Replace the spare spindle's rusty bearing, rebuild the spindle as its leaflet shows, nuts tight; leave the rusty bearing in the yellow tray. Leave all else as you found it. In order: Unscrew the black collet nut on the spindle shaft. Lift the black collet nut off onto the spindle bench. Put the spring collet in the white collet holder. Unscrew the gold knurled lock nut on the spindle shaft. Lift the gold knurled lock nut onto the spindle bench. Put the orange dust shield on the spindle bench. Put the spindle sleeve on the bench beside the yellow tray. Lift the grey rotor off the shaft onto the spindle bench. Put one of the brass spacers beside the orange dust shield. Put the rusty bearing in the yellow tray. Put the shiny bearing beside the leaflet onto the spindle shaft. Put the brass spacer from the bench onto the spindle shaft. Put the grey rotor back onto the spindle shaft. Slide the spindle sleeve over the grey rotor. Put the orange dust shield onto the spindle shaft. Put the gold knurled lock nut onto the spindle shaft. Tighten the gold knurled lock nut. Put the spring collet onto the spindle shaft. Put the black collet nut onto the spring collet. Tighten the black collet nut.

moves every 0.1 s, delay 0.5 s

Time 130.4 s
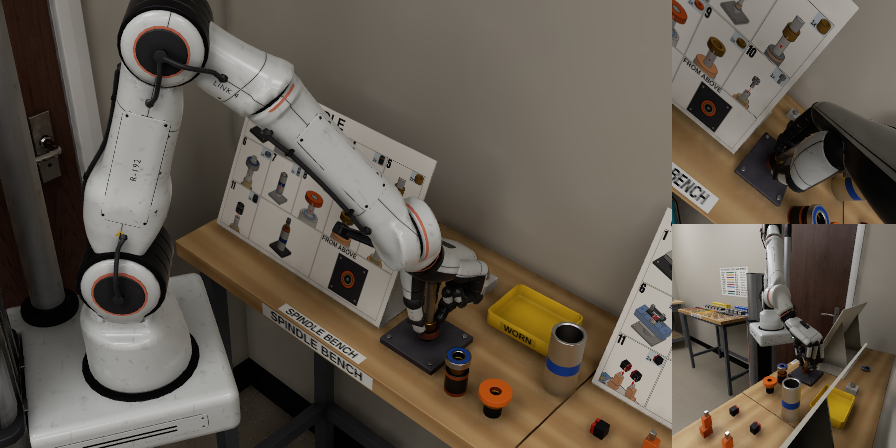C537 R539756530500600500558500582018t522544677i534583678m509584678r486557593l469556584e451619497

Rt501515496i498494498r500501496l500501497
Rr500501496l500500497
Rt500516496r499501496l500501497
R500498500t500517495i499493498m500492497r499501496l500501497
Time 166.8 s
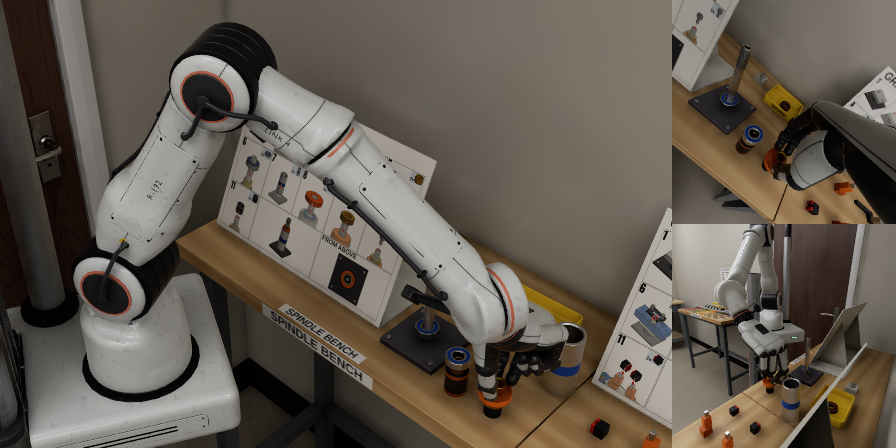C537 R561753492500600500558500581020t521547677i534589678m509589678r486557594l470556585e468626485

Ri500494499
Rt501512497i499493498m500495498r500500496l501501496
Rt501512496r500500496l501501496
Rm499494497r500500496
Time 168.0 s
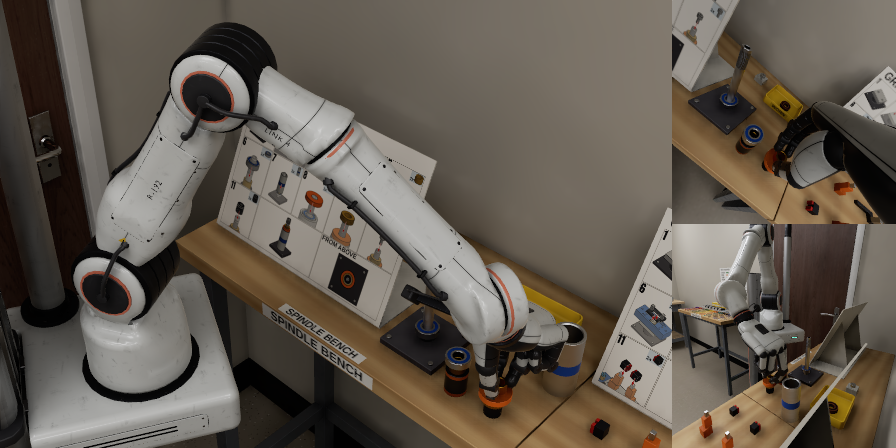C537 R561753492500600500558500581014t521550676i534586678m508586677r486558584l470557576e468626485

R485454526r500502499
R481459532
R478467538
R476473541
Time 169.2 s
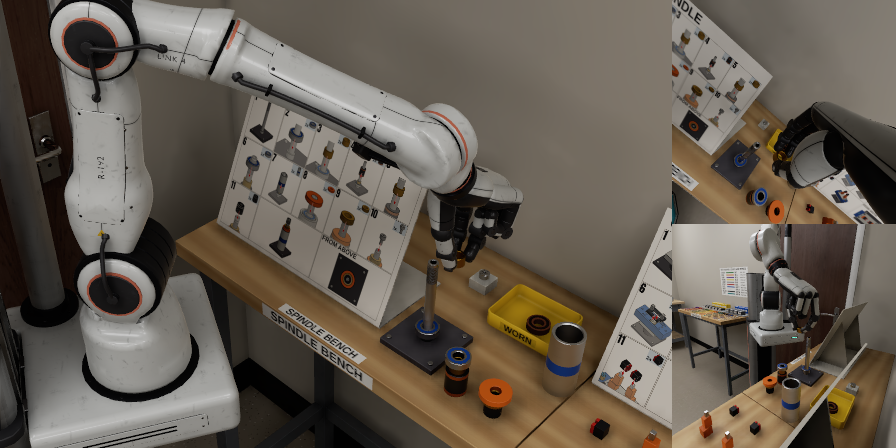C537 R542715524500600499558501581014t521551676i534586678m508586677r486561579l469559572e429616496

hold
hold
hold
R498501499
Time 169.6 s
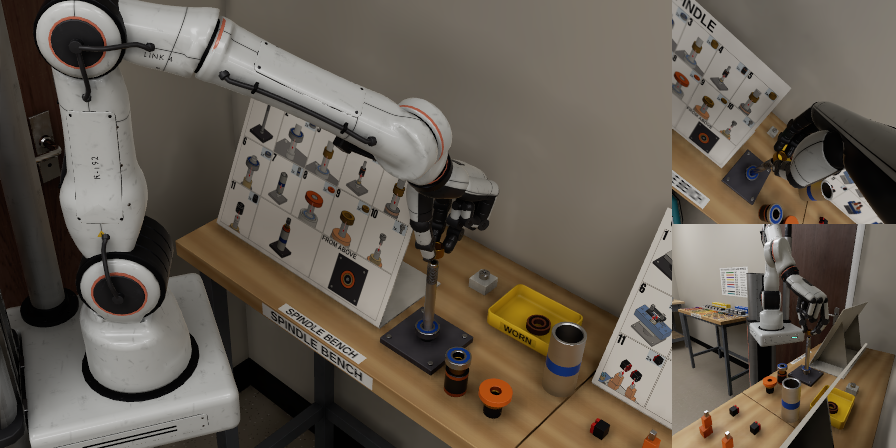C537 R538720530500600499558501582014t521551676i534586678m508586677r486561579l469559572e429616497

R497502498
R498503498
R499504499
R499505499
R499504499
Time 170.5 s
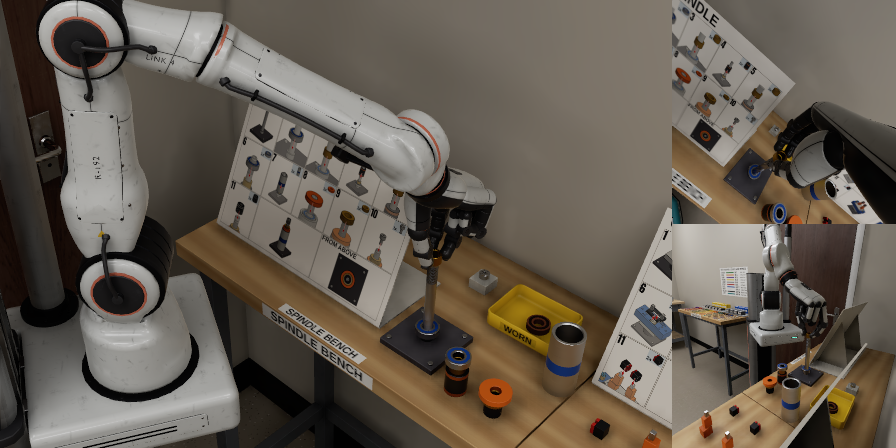C537 R538723529500600500558500582014t521551676i534586678m508586677r486561579l469559572e429616497

R500531500500499500500
R499534500
R499536499i498490497
R499536500
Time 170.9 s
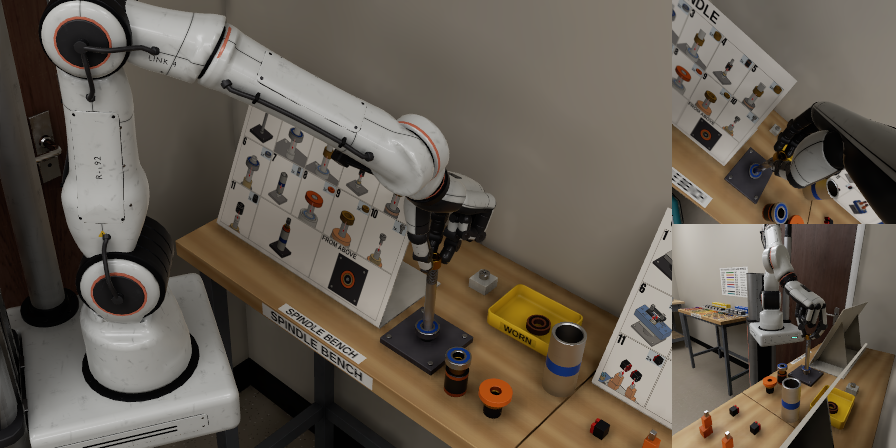C537 R538724529500600500558500582014t521551676i534586678m508586677r486561579l469559572e430616497

R499534500
R499530500
R498522499
R498515499t502512497i498493498m500494498
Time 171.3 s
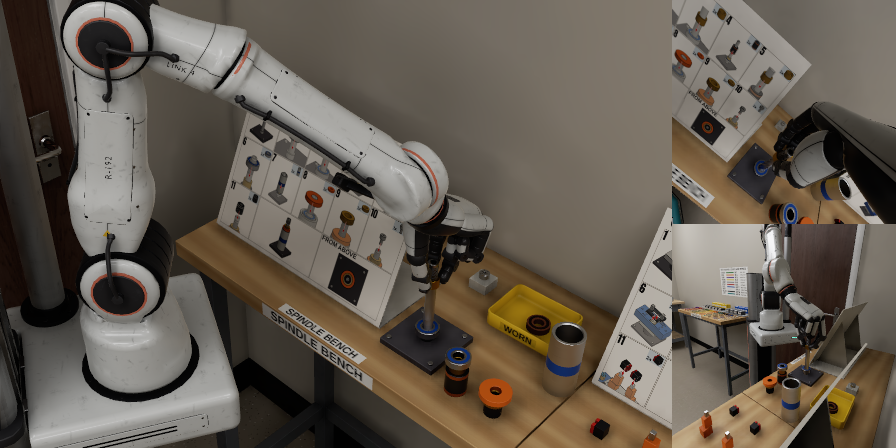C537 R538738529499600500557500582014t521551676i534586678m508586677r486561579l469559572e440616497

R498507500t501504499i499497499m500498499
Rt500499500i500501500m500501500
Rt500499500
R499500499t500498500i500502500m500502500
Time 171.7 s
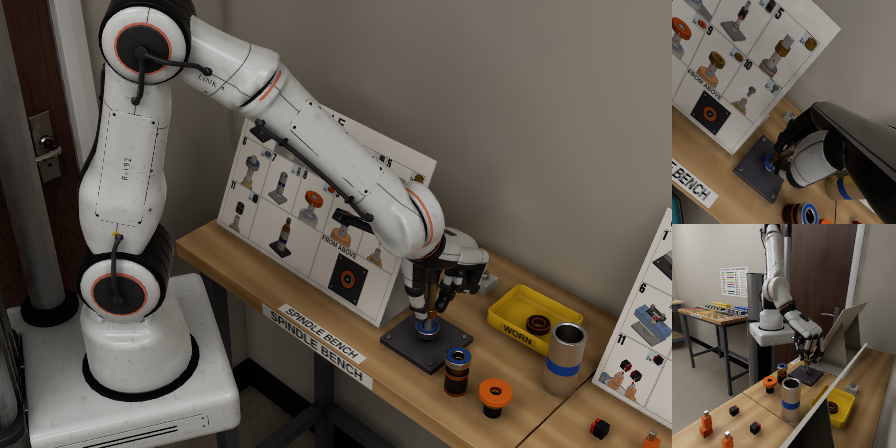C537 R538751529499600500557501582014t521551676i534586678m508586677r486561579l469559572e447618497

Rt500498500i500502500m500502500
Rt500493500i500506500m500506500r500499502l500499502
Rt500490500i500509500m500510500r500500505
R499500500i500506500m500507500r500499506l501497507
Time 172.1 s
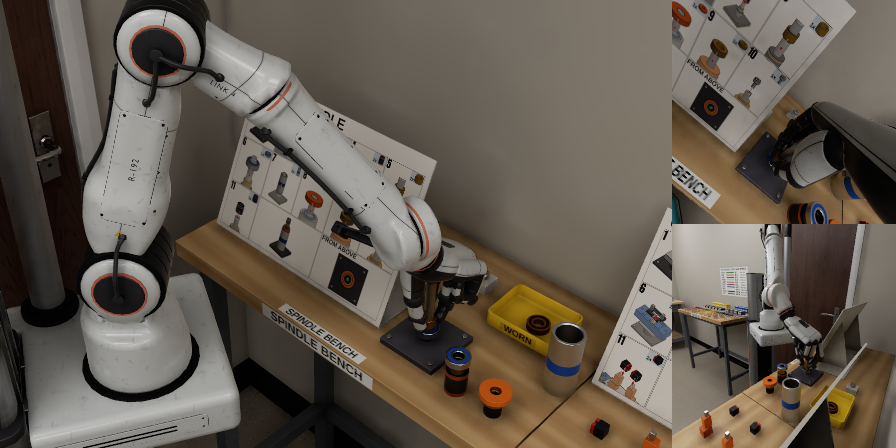C537 R538755529500600500557500582017t521549677i534587678m508588678r486561579l469559572e450618497

Ri500502500m501502500r500495506l501499504
Rm501498500r500496506l502497505
Rm500498500r500499506l501498504
Rr500501505l501498504
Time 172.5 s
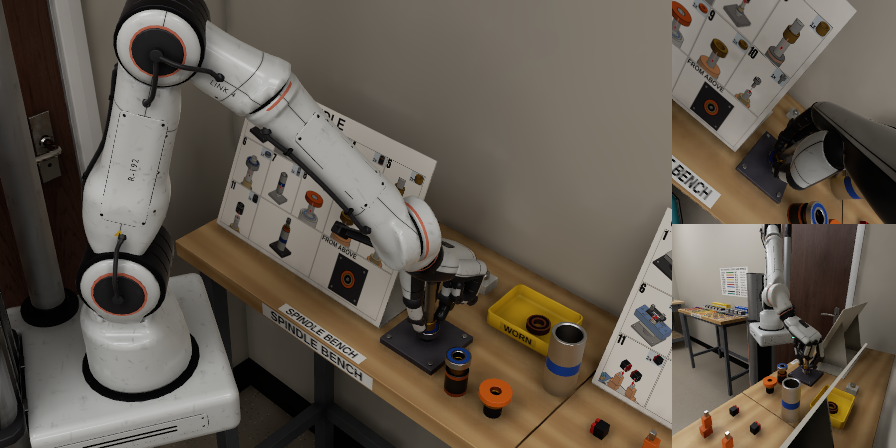C537 R538755529500600500557501582026t521544677i534592678m508592678r486560581l469558573e450618497

Rr500500503
Rr500500502l500501502
R500498499t501497500i500502500m500503500
R501490498t501492500i500508500m500508500
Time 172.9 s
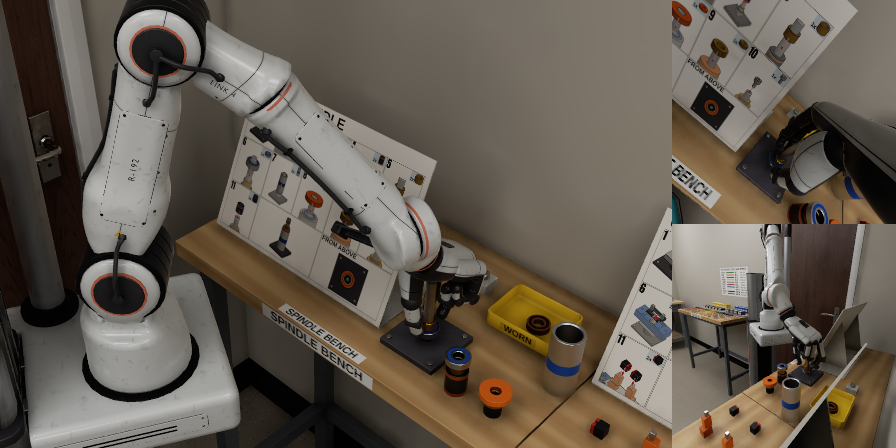C537 R538755529500600500557501582037t521538677i534596678m509596678r486556589l470555580e450618497

R505482495l500500501
R512478490t500495500
R518480484
R520482474501500500500
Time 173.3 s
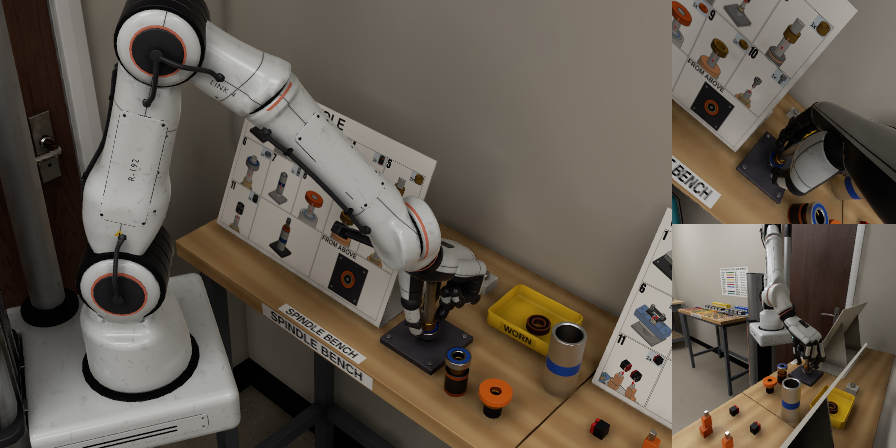C537 R538755529499600500557501582037t521538677i534596678m509596678r486557593l470555583e450618497

R516486466501500499500
R510491459502501499500
R504497458502501499500
R500504467501500499500
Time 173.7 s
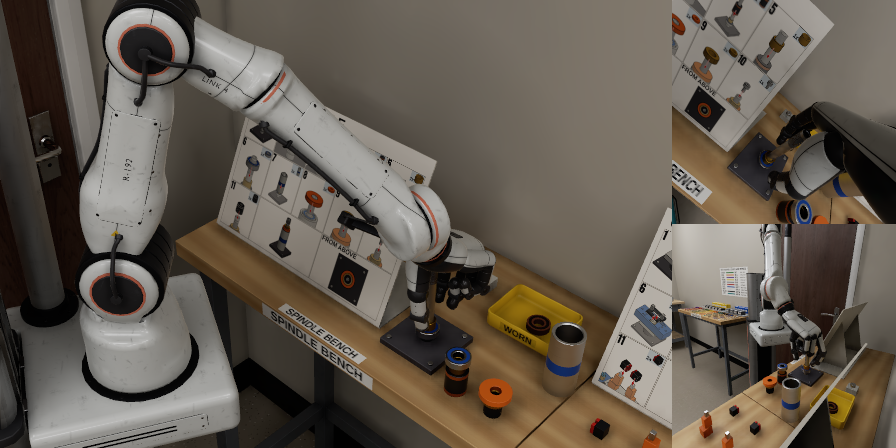C537 R543747525500600500557500582052t521530677i534604678m509604678r486557594l469555585e448618496

R499509480
R499507492
R499502498
hold
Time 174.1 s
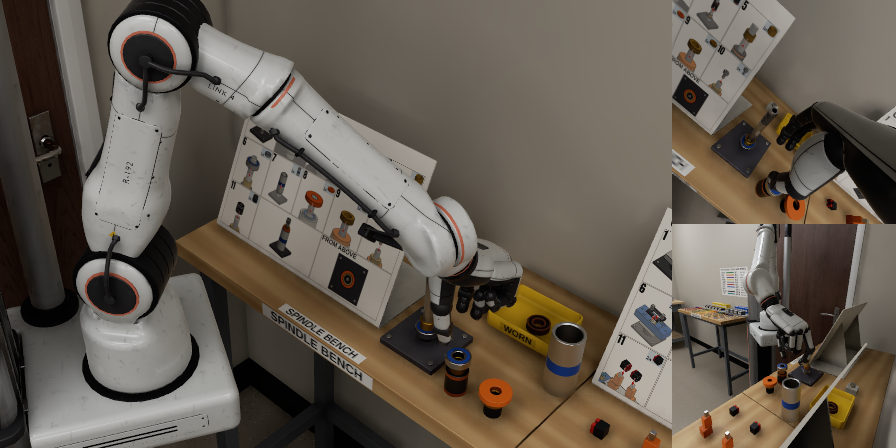C537 R548743509502600503558496582052t521530677i534604678m509604678r486557594l469555585e451619492

hold
R499509500
R498518500
R498523501
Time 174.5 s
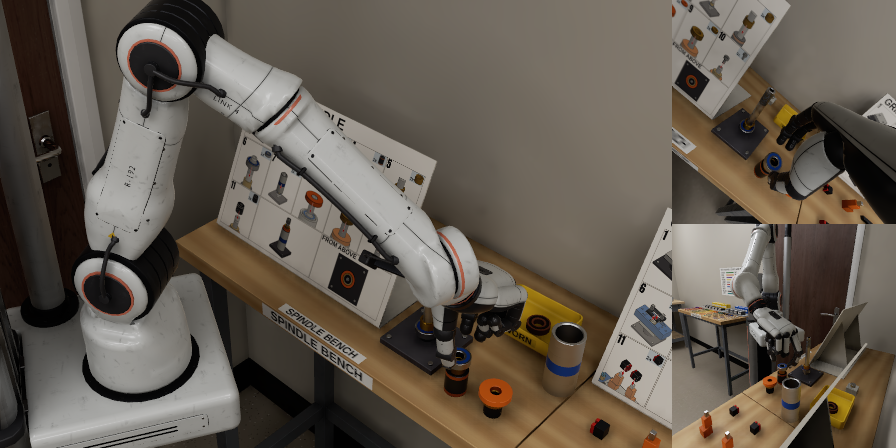C537 R549745504502600503557496582052t521530677i534604678m509604678r486557594l469555585e453619490

R499522500
R499520500
R498516500
R499509500
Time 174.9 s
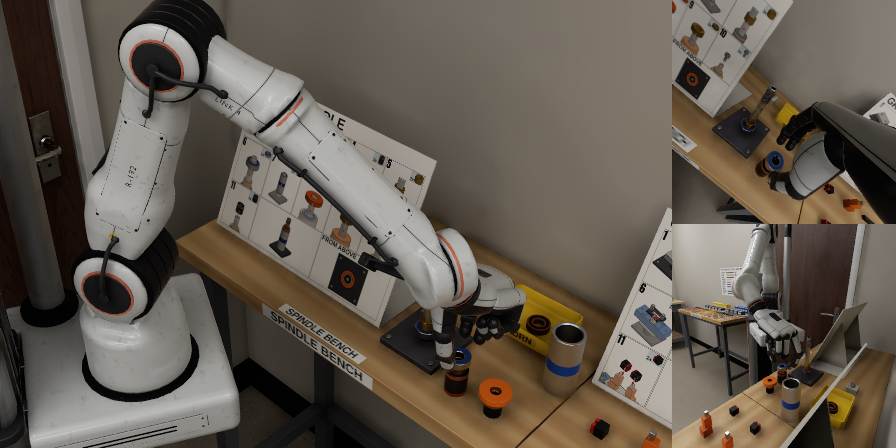C537 R548749504502600503557497582052t521530677i534604678m509604678r486557594l469555585e455620490

hold
hold
Rt500504500i500497500m500498500
Rt500506500i500495500m500495500
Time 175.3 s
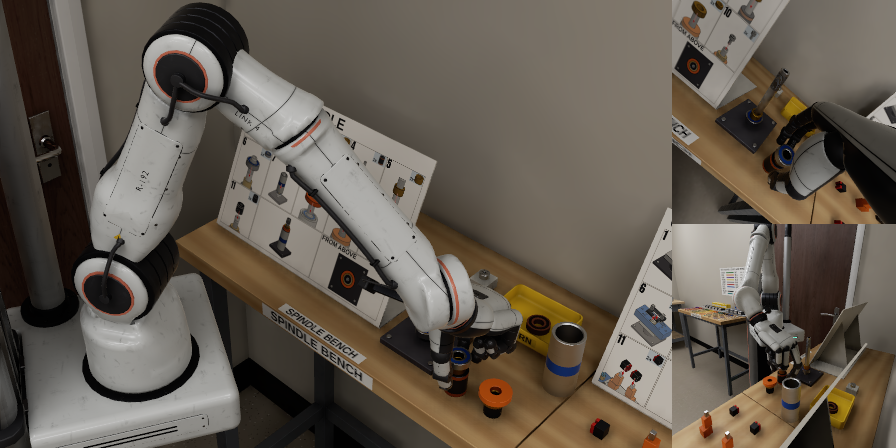C537 R548757504502600503557497582052t521530677i534604678m509604678r486557594l469555585e460622489

R499499500t500506500i500495500
Rt500505500i500495500m500495500
Rt500504500i500495500m500495500
Rt500504500i500495500m500495500
Rt500504500i500495500m500495500
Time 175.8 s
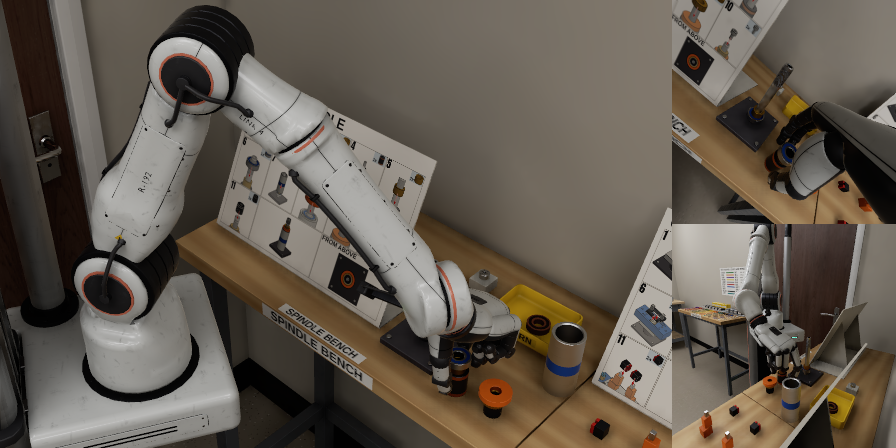C537 R548759504502600503557497582051t521530677i534603678m509603678r486557594l469555585e462623488

Rt499500500i500495500m500495500
Rt500499500i500495500m500495500
Ri500494500m500495500
Rt500501500i499499500m501500500
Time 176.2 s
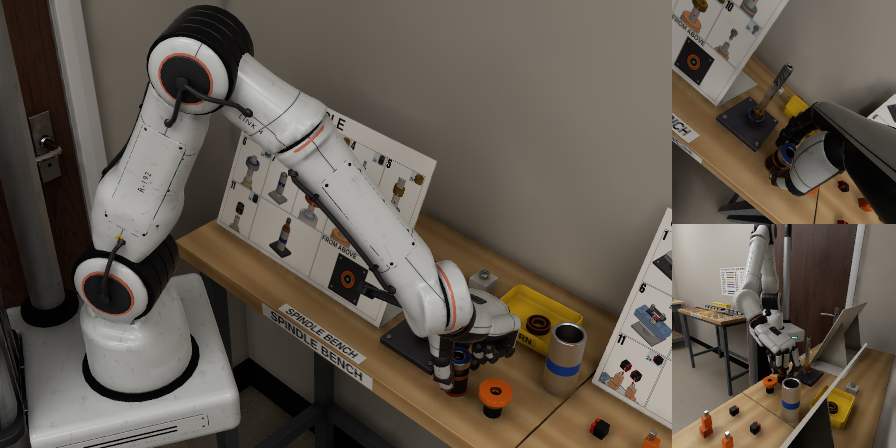C537 R548759504502600503557497582036t522538677i534595678m509596678r486557594l469555585e462623489

Rt500508499i499497499m500498499r500500499l501501499
Rt501515497i499495498m500495498r500500496l501501496
Rt501519495i499492497m499492497
Rr500500496l501501496
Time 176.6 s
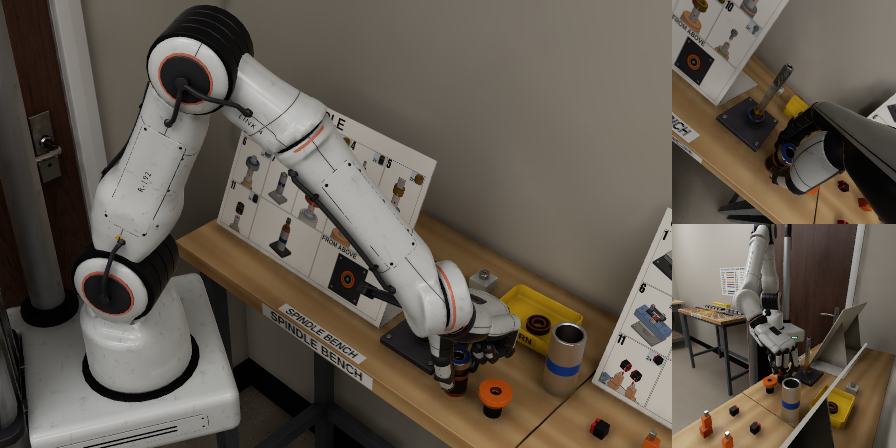C537 R548759504502600503558497582030t521538677i534590678m509591678r486557594l469555585e462623489

Rt501518495i498490497m500491496r500500496l501501496
Rm500491497r500500496
Rr500501496l500501497
Rr500501496l500501497
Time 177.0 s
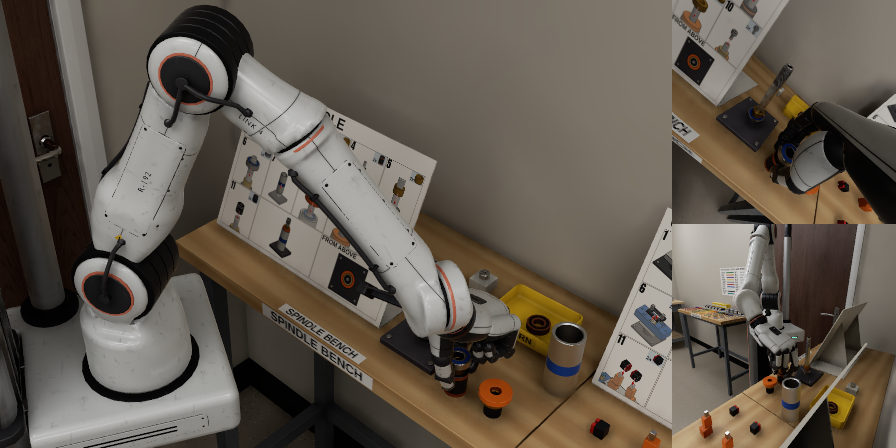C537 R548759504502600503557497582027t521540677i534588678m509589678r486557591l470556582e462623489

R499498500
R499492500r499501496l500501497
R499483500
R500468501
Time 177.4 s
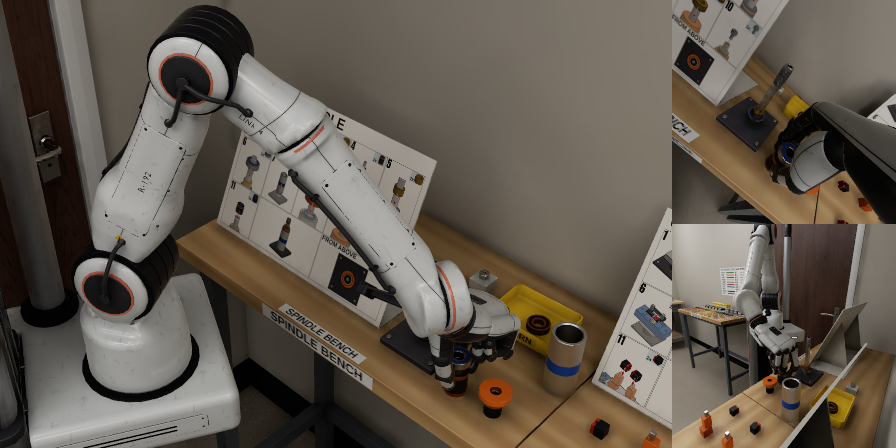C537 R548759504502600503558497582026t522541677i534588678m509589678r486557586l470557577e462623489

R499456502r500502498l500501499
R497450506
R495450510
R495451514
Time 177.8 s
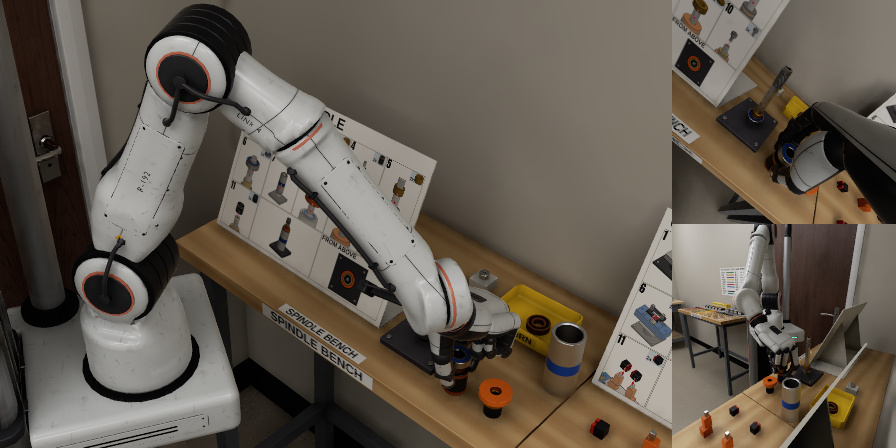C537 R548757504502600503557497582026t521541677i534588678m509589678r486558582l470558574e461622489

R494453519
R492456524
R490459529
R489466532
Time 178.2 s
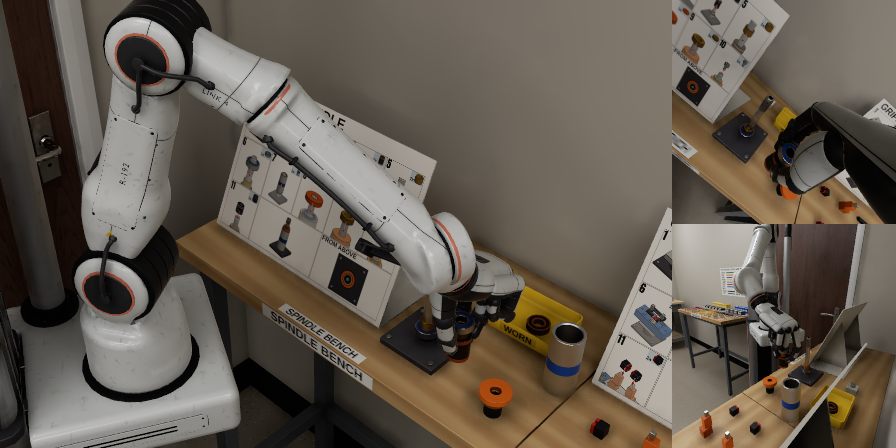C537 R547736506503600503558496582026t521541677i534588678m509589678r486560580l469560572e446618493

R488474534501500500500
R490487530
R493499521
R496508511
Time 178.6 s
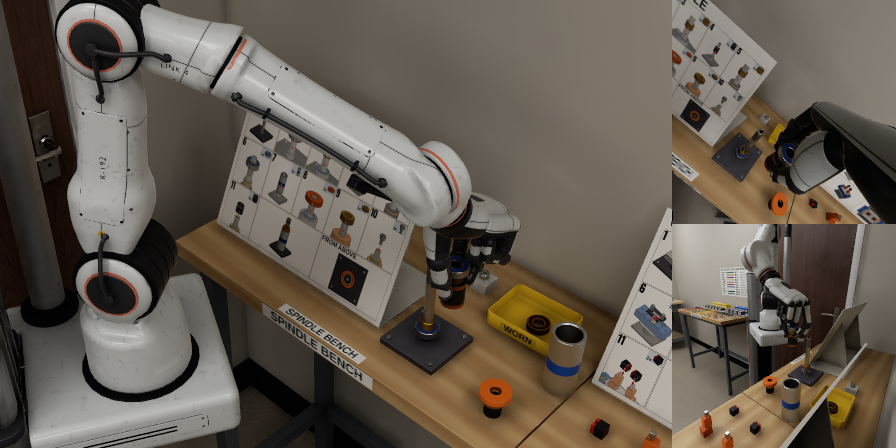C537 R544720515503600502558496582026t521541677i534588678m509589678r486560580l469560572e435616495

R498510503
R499506499
hold
R499499500i499491497r499501499
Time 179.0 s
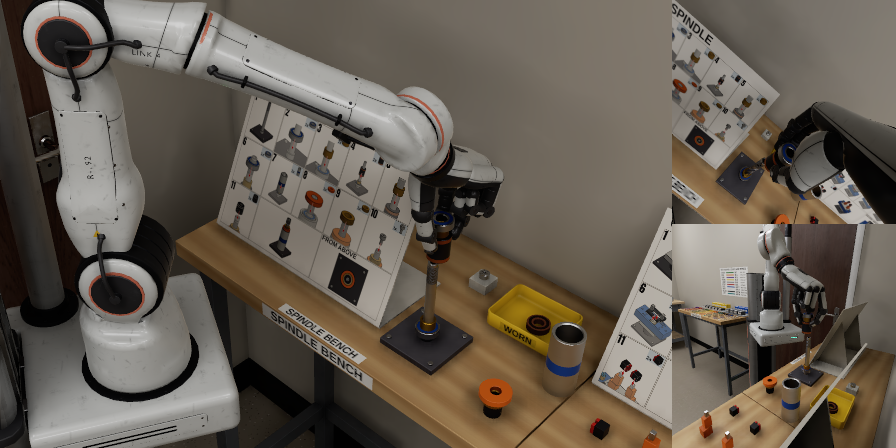C537 R539712529503600503558496582026t521541677i534588678m509589678r486560580l469560572e425616496

hold
hold
hold
R499499499
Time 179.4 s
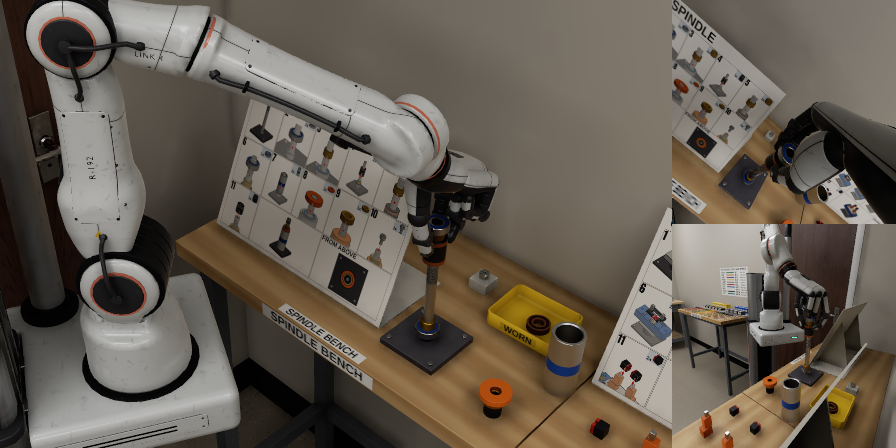C537 R539715530502600503558496582026t521541677i534588678m509589678r486560580l469560572e426616496

R499500499
R499502499
R500503500
R500503500
R499503500
R499502499
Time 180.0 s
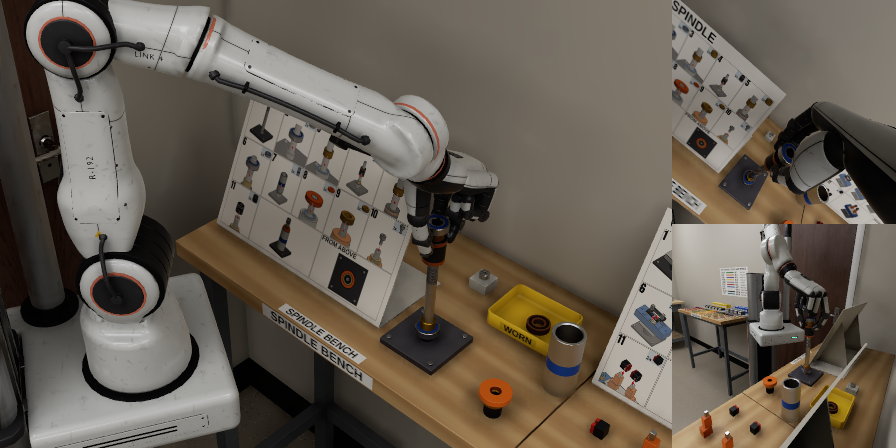C537 R538715530502600503558496582026t521541677i534588678m509589678r485561579l469560572e426616496

hold
hold
hold
R499506500
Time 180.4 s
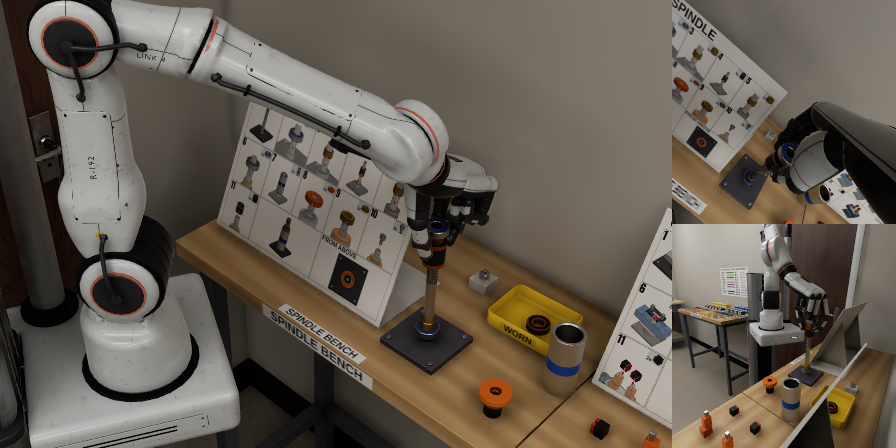C537 R538717530502600503558496582026t521541677i534588678m509589678r485561579l469560572e427616496

R499515500
R499519500
R499518499
R499513499
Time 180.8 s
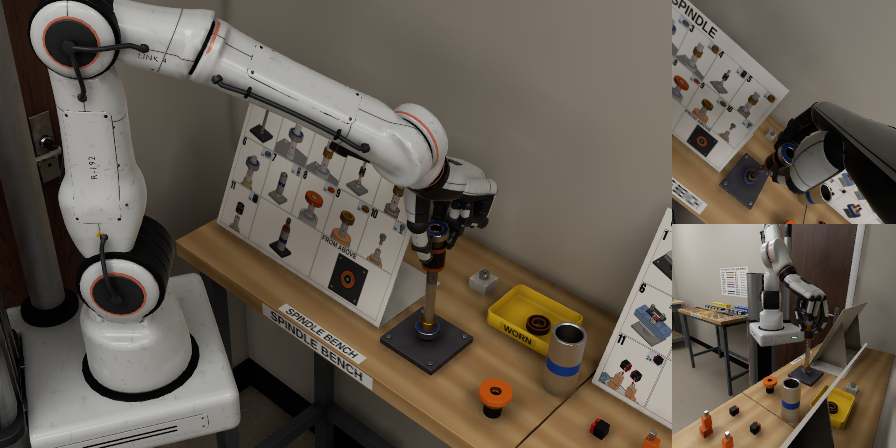C537 R538718530502600503558496582026t521541677i534588678m509589678r485561579l469560572e427616496

R499509499
R499507500
R499507500
R499506499
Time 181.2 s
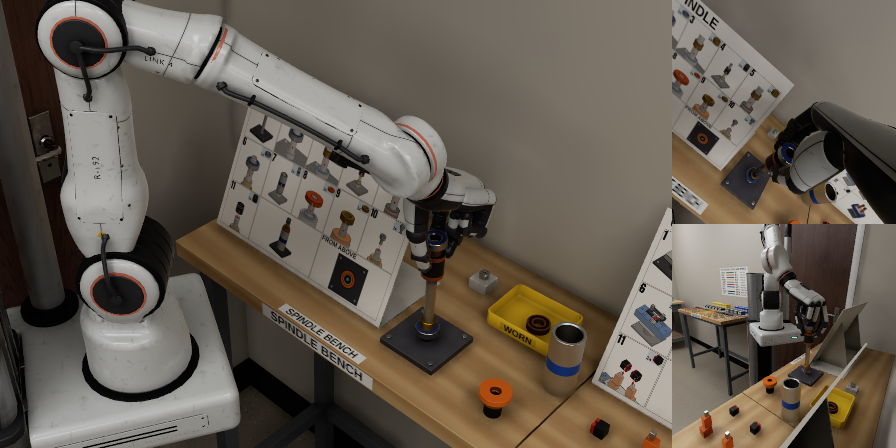C537 R538725530502600503558496582026t521541677i534588678m509589678r485561579l469560572e431616497

R499507499
R499512499
R499519500
R499523500
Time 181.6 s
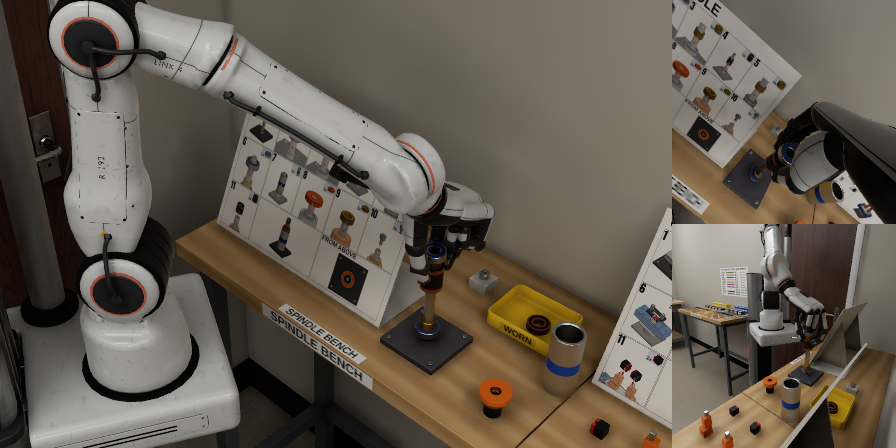C537 R538729530502600503558496582026t521541677i534588678m509589678r485561579l469560572e433616497

R499524499
R499519499
R499514499t501514497i499494499m500493497
R499507500t500505499i500498500m500497499
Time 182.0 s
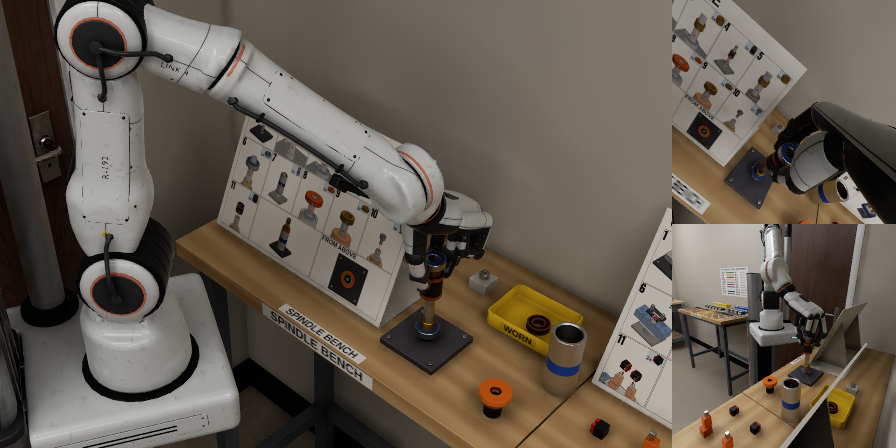C537 R538735530502600503558496582026t521541677i534588678m509589678r485561579l469560572e437616497

Rt500499500i500501500m500501500
Rt500499500m500501500
Rt500498500i500502500m500502500
Rt500498500i500502500m500502500
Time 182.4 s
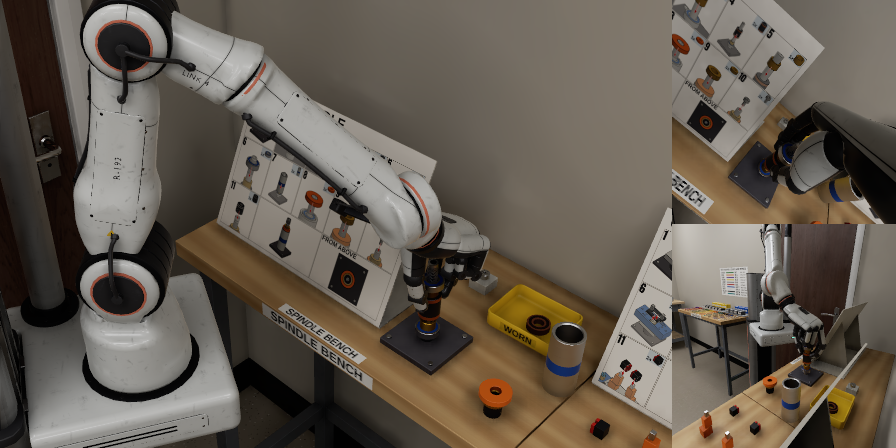C537 R539744530502600503558496582026t521541677i534588678m509589678r485561579l469560572e443617497

Rt500495500i500507500m500507500r500499502l500499502
Rt500491500i499512500m500511500l500500504
Rt500493500r500498509l500498505
Rt500497500r500498506l501497508
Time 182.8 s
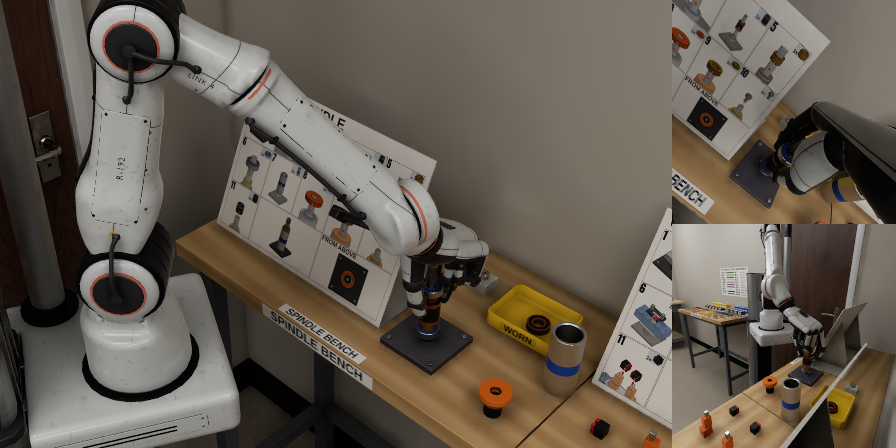C537 R538746530502600503558496582030t521539677i535590678m509591678r485561579l469560572e443617497

Rl501498505
Rr501498505
Rl501500502
Rr500500503l501500502
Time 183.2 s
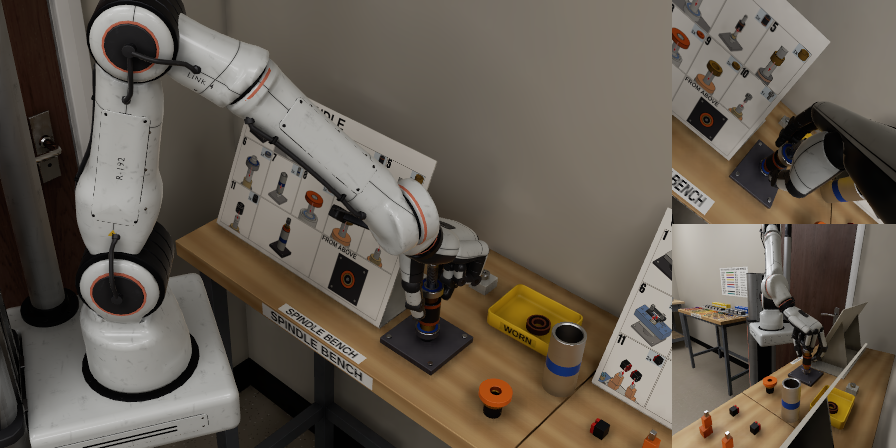C537 R538746530502600503558496582049t521531677i534601678m509601678r486559583l468559576e443617497

Rr500501502
Rr499501502l500499502
hold
R499498499t500498500i500502500m500502500r500500501
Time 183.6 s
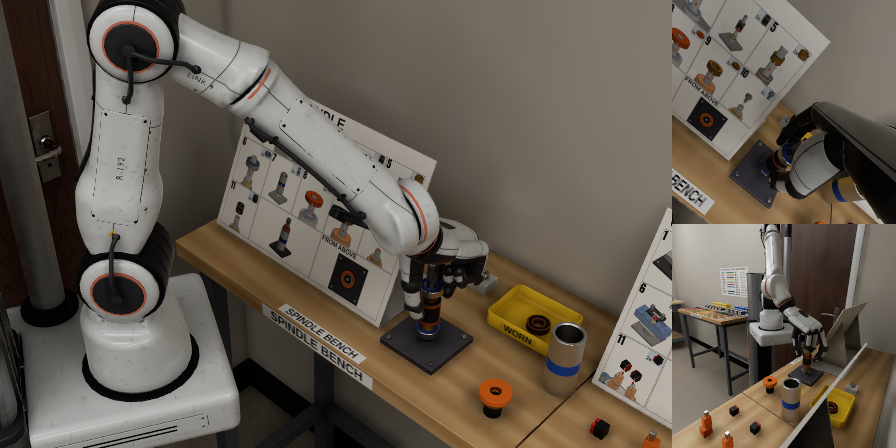C537 R538746530502600503558496582051t521530677i534602678m509603678r486556590l469557581e443617497

R499489499t500493500i500507500m500507500l501500501
R500478500
R500466500
R499459500
R499456499
R501458499
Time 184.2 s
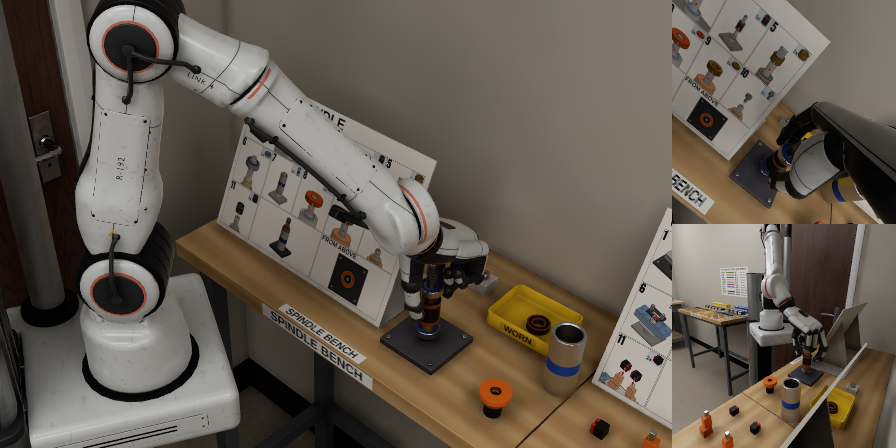C537 R538745530502600503558496582053t521529677i534604678m509604678r486557593l469556584e442617497

R509464495
R519471491
R532481484
R542488479
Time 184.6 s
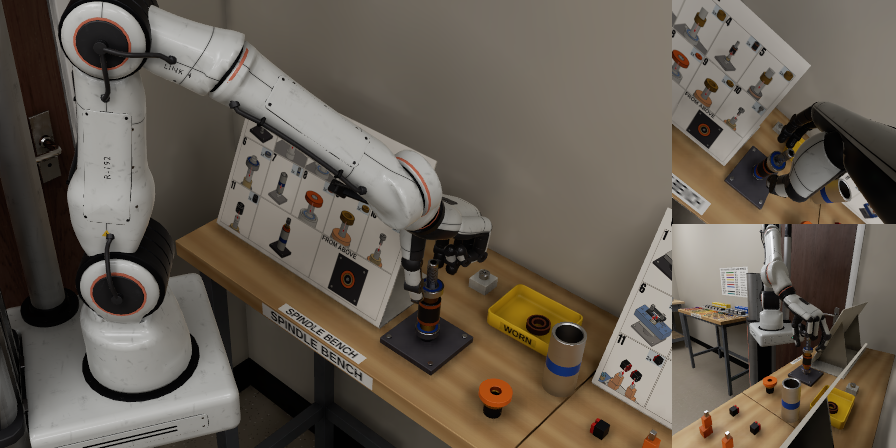C537 R538732530503600503558495582064t521524677i534609678m509609678r486557594l470556585e434616497

R548496476
R548502476
R547508476
R546513476
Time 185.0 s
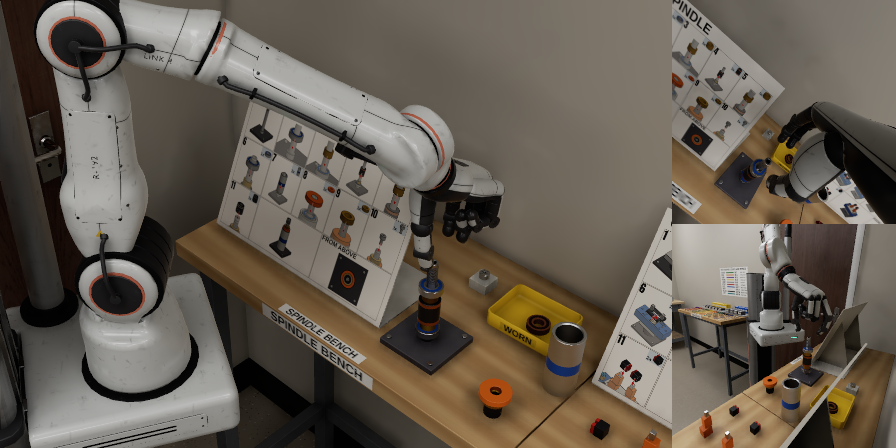C537 R542716528503600503558495582064t521524677i534609678m509610678r486557594l470556585e430616496

R544520478
R541526479
R532532484
R522534488
